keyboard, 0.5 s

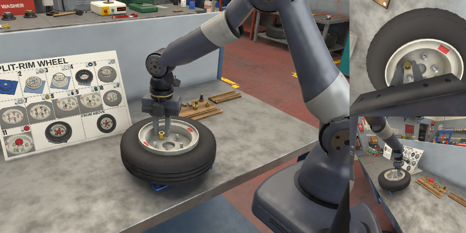R -33 484 785, 0 100 0, 98 0 -21, 23. Base. Camera 573, 1 48 88, 100 -2 0

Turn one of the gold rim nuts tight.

> f1 q64
